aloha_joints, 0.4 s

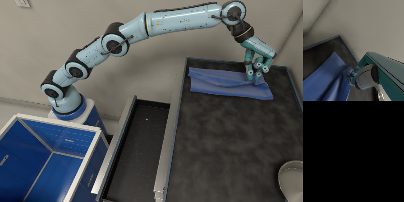R joints 84 52 -5 34 -22 59 -1, 274 -954 1028, -37 -8 -93, 7 -100 6, 0, tips 20 46 149, 20 65 151, 7 53 74, -12 51 67, -26 50 60. Camera -335 -696 1529, 62 17 -76, 22 -98 -4
[1.469, 0.903, -0.087, 0.591, -0.379, 1.032, -0.012, 0.00, 0.020, 0.046, 0.149, 0.020, 0.065, 0.151, 0.007, 0.053, 0.074, -0.012, 0.051, 0.067, -0.026, 0.050, 0.060]

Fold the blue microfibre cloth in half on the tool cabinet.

[1.407, 0.938, -0.072, 0.580, -0.522, 0.985, -0.080, 0.00, 0.019, 0.060, 0.144, 0.022, 0.050, 0.145, 0.007, 0.053, 0.075, -0.012, 0.051, 0.067, -0.025, 0.049, 0.060]
